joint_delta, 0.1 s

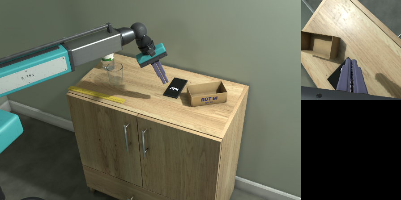R joints 30 89 194 -14 -72 -64, 705 -426 925, 13 -37 -92, -57 73 -37, 3. Torso joints 653. Camera -553 -1040 1943, 68 38 -63, 45 -89 -4

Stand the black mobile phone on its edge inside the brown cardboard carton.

R501501500499500499540
